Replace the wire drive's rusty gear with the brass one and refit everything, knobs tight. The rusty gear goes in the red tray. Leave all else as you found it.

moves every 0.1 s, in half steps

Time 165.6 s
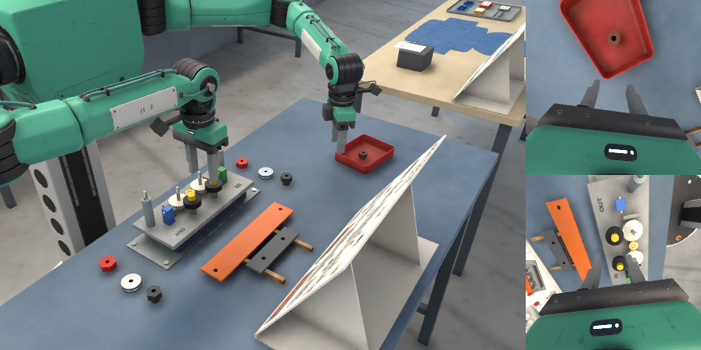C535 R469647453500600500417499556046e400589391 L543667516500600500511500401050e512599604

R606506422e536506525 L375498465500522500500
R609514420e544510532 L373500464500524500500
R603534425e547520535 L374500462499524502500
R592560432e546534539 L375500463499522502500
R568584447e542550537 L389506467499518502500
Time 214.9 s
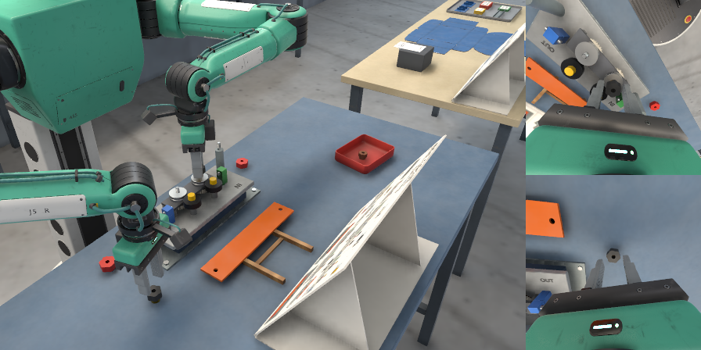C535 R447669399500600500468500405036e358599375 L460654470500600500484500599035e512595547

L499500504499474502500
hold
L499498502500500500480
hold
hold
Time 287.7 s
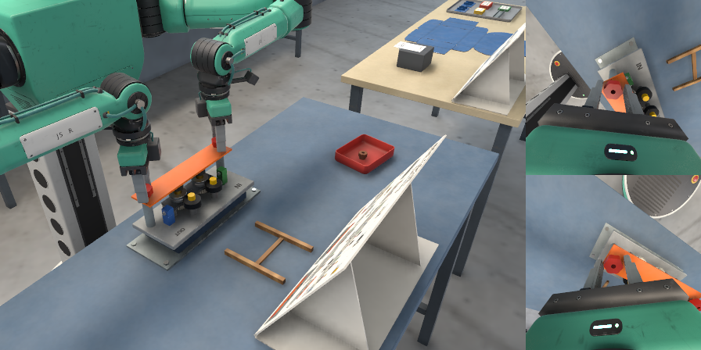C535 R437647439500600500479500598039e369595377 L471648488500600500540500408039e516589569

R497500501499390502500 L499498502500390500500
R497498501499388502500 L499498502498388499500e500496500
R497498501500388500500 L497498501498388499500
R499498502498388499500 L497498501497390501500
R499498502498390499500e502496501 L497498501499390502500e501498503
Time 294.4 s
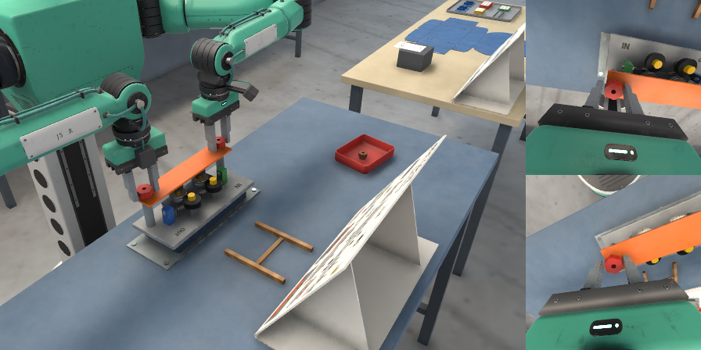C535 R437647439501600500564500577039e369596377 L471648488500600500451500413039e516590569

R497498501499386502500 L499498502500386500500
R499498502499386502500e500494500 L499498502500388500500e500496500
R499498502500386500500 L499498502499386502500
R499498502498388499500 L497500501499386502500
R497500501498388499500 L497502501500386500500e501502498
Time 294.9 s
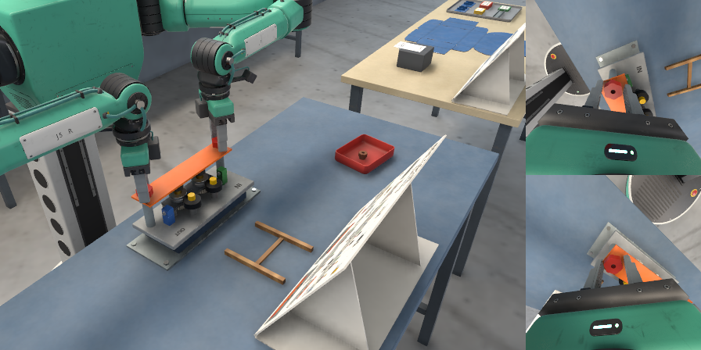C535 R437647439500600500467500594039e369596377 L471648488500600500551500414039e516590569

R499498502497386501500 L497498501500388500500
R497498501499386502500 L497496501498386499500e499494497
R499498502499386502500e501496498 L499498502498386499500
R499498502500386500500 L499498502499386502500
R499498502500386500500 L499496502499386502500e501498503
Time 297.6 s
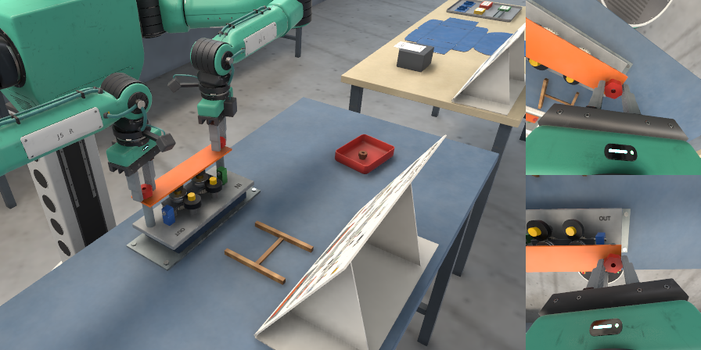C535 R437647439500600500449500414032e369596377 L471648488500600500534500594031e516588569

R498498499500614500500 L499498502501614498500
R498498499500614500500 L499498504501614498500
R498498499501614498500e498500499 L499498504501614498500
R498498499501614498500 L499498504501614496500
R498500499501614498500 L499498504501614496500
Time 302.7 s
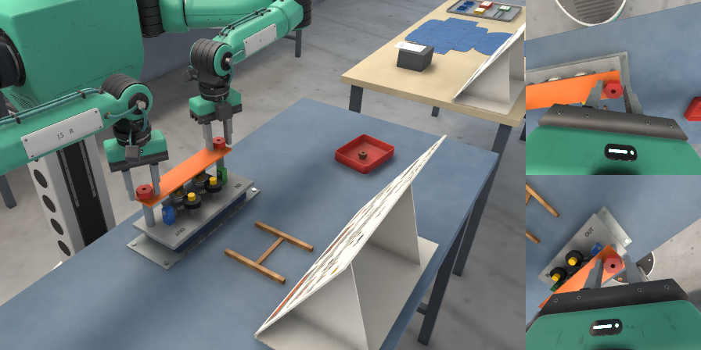C535 R437648439500600500414500449039e369595377 L471648488500600500575500566039e516589569

R497498501500386500500 L499498502499386502500
R497498501500386500500 L497498501498388499500
R499498502500386500500 L497500503498386499500e499498497
R499498502498386499500 L499498502500386500500
R499498502498394499500 L499498502499394502500
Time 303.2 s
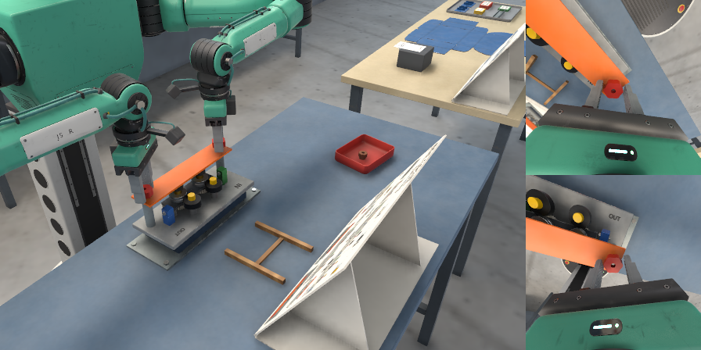C535 R437648439500600500500500400039e369596377 L471648488500600500482500598039e516588569

R497498501500432500500 L499498502499432502500
hold
hold
R499500502500500500480 L497498501498500499480
hold
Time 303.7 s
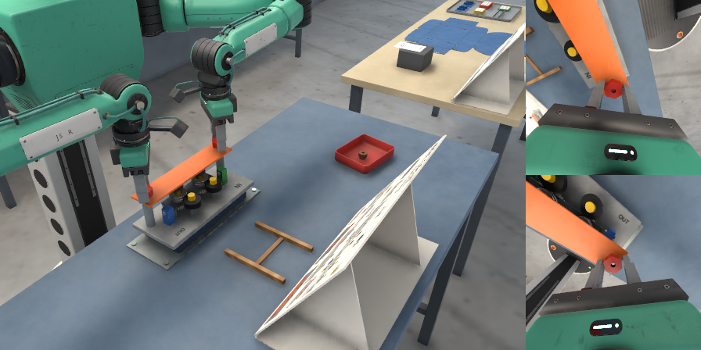C535 R437648439500600500520500402032e369596377 L471648488500600500462500593032e516589569

R499498502
hold
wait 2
R499498502500546500500e502494501 L499500502501546498500e500494500
R499498502500594500500 L499500502501592498500
R499498502500614500500 L499500502501612498500
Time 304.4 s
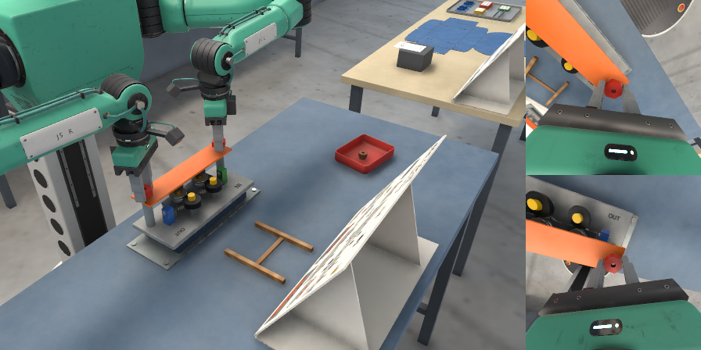C535 R437648439500600500477500403032e369595377 L471648488500600500504500600031e516588569

R500498500500614500500 L499500502501614498500
R500498500501614498500e502500501 L499500502501614498500e499502496
R498498499501614498500 L499500502501614498500
R498498499501614498500 L499500504501614498500
R498498499501614498500e500500500 L499500504501614496500e499502496
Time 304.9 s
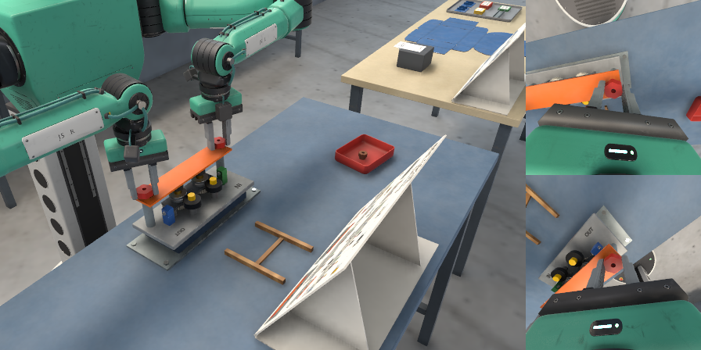C535 R437648440500600500405500470032e369596377 L471648487499600499588501548031e516589569

R498498499501614498500 L499500504501614496500
R498498499501614498500 L499500504501614496500
R496498499499614497500 L501500504501614496500e500498500
R496498499499614497500e498500499 L501500504501614496500
R496498499499614497500 L501500504501614496500
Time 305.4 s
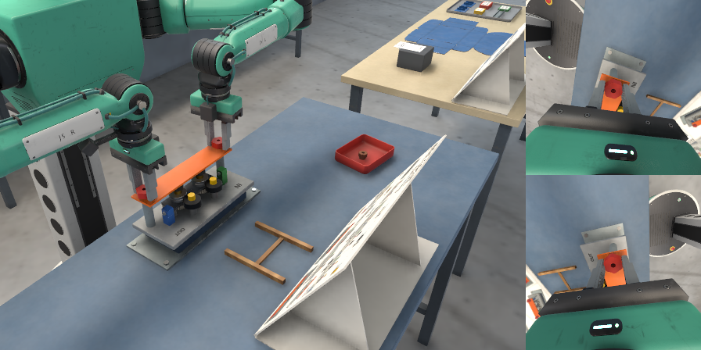C535 R438648440500600500425500567032e370596377 L470648487498600500585501448031e516589569

R496498499499614497500 L501500503499614496500
R496498499498614499500e500500500 L501500503499614496500
R494498500500614500500 L501500503499612496500
R494498500500614500500e498496499 L501500503499614496500
R494498500500614500500 L501500503499614497500
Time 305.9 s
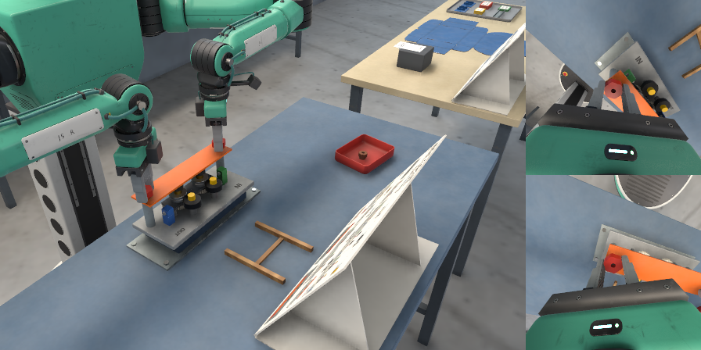C535 R438648439500600500520500598032e369596377 L470648488499600500499500400031e516590569

R495498503500614500500 L501500503499614497500e501502504
R495498503500614500500e502500501 L501500503499614497500
R495498503501612498500 L502500501499614497500
R495498503501612498500 L502500501499614497500
R495498503501614498500 L502500501499612497500
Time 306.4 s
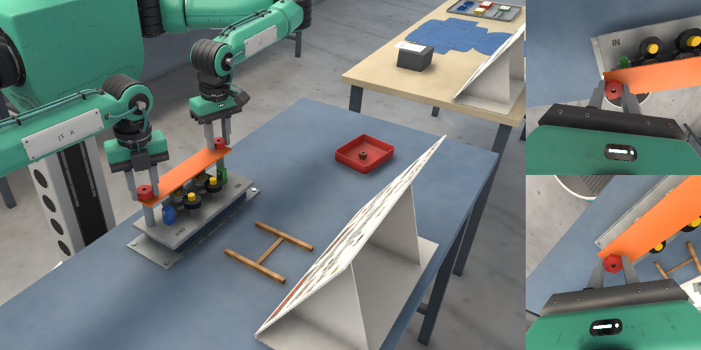C535 R438648439500600500594500533032e369597377 L470648488499600500413500450031e516590569

R495498503501614498500e498500499 L502500501499612497500
R497498503501614498500 L500500500499614497500
R497498503501606498515 L500500500499606497514e500496500
R497498503501568498507 L500500500499568497508
R497498503501526498500 L500500500499526497500
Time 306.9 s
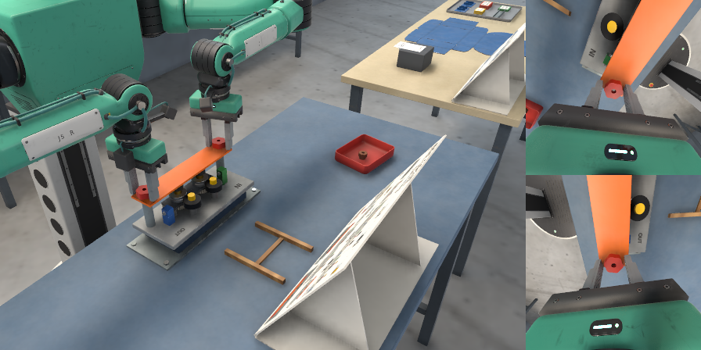C535 R437648439499600500589500454039e369597377 L471648488500600500404500529039e516590569

hold
L499498502500500500500
hold
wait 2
R499498502500454500500 L497498501500454500500
R499498502500408500500e502494501 L497498501500408500500
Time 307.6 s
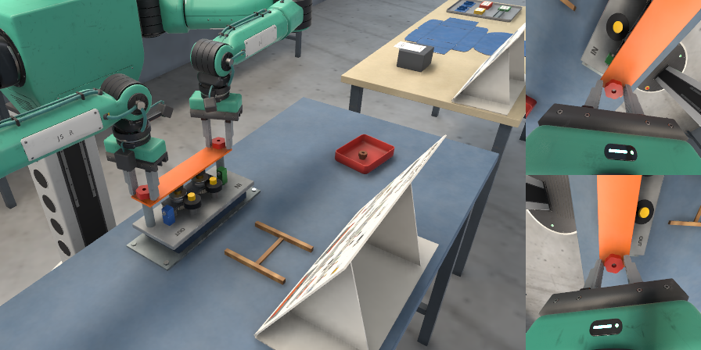C535 R437648439500600500597500474039e369597377 L471648488500600500400500508039e516590569

R499500502498388499500 L497500501498388499500
R498498499498386499500 L499498502498386499500
R497498501499386502500 L499498504497386501500e499500502
R499498502499386502500 L499498502499386502500
R499500502499386502500 L499500502500386500500
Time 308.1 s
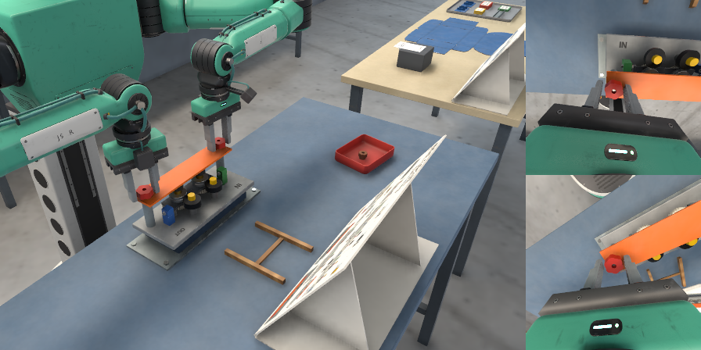C535 R437648439500600500572500570039e369596377 L471648488500600500442500418039e516590569

R499500502500386500500 L497500501500386500500e499496496
R497498501500386500500 L497498501498386499500
R497498501498388499500e500496500 L497498501498386499500
R497498501497388501500 L499498502499386502500
R499498502497386501500 L499498502499388502500e500498500
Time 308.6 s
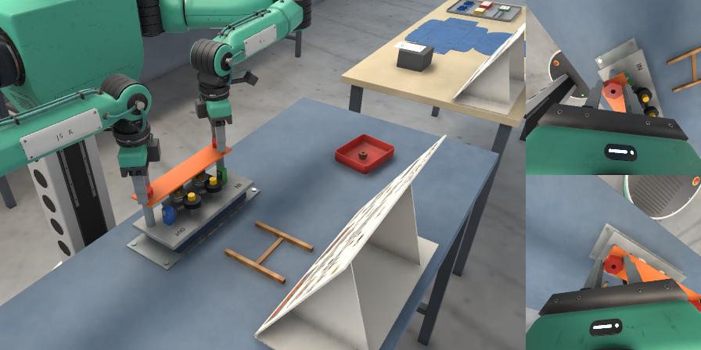C535 R437648439500600500477500597039e369596377 L471648488500600500541500409039e516590569

R499498502499386502500 L499500502499388502500
R499498502500386500500e500498500 L497498501500386500500
R499498502500386500500 L497496501500386500500
R497498501498386499500 L497498501498386499500
R497498501497386501500 L499500502498386499500e499498497
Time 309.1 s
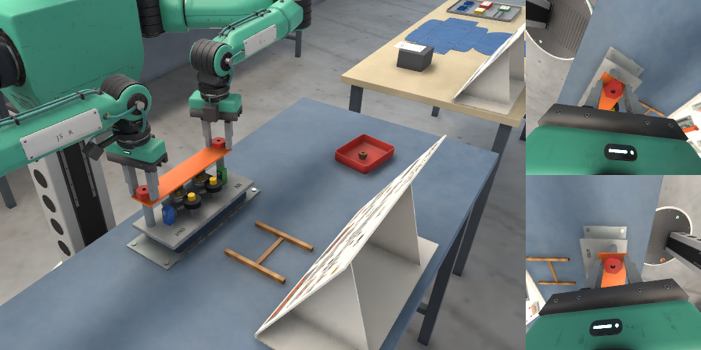C535 R437648439500600500404500529039e369596377 L471648488500600500599500489039e516590569

R499498502499386502500 L499500502499386502500
R499498502499386502500e504498501 L499498502499386502500
R499498502500388500500 L499498502498386499500
R497498501500386500500 L497498501498386499500
R497500501500386500500e500498500 L497498501499388502500e500498500
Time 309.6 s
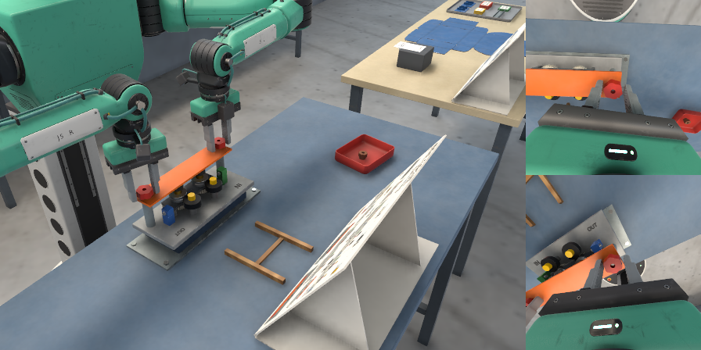C535 R437648439500600500426500432039e369596377 L471648488500600500560500580039e516589569

R499498502498386499500 L499498502499388502500
R499498502498388499500 L499498502498386499500
R499498502500386500500 L499498502498386499500e500498500
R497500501499394502500 L497498501497394501500
R497498501500432500500 L497498501499432502500
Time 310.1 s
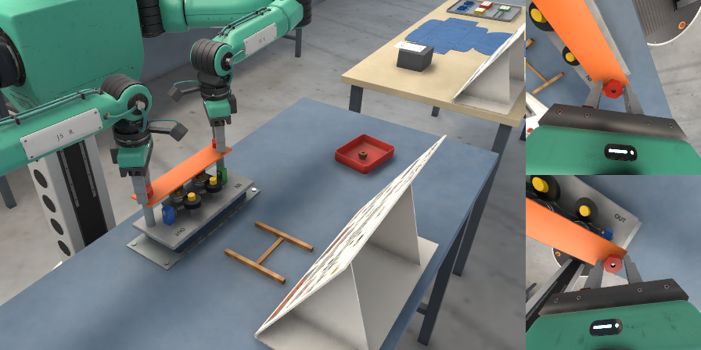C535 R437648439500600500515500401039e369596377 L471648488500600500467500594039e516588569

R499498502500474500500 L499500502500474500500
L499498502
R499498502500500500481 L497498501500500500480
hold
R497498501
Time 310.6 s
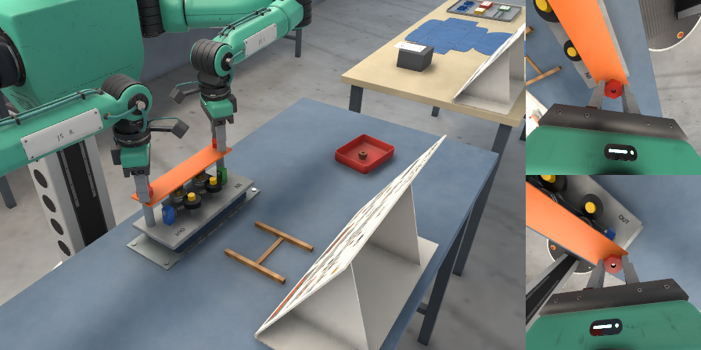C535 R437648439500600500520500402032e369596377 L471648488500600500462500593031e516588569

hold
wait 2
R497498501500546500500 L499498502500546500500
R497498501500590500500e500498500 L499498502500590500500e499498502
R497498501501608498500 L499498502501608498500
R497498501501610498500 L499500502501608498500
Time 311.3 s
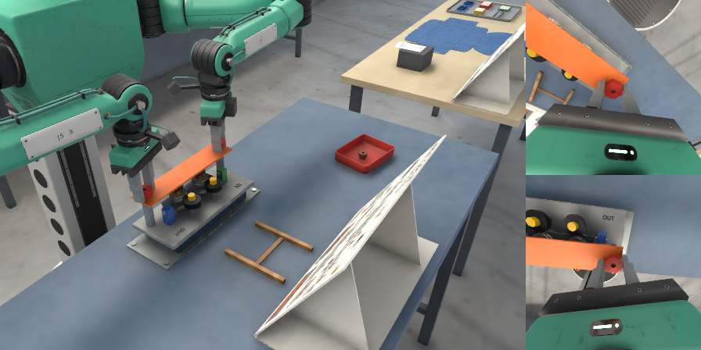C535 R437648439500600500461500408032e369596377 L471648488500600500522501597031e516588569

R497498501501610498500e498500499 L499498502501610498500
R497498501500610500500 L499498502501610498500
R497498501501610498500 L499498502501610498500
R497498501501610498500e500498500 L499498504501610496500
R497498501501610498500 L499498504501608496500e499500496
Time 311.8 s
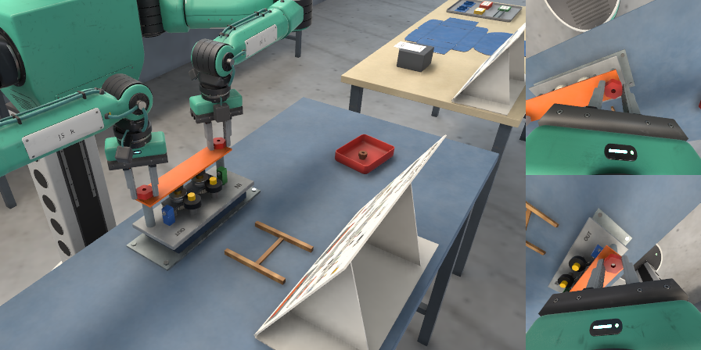C535 R438648439500600500401500484032e370596377 L471648487499600500594501534031e516590569

R497498501501610498500 L499498504501608496500
R497498501501610498500 L499500504501610496500
R496498501501610498500 L501500504501610496500e500498500
R496498501501610498500e496502499 L501500503499610496500
R496498501501610498500 L501500503499610496500
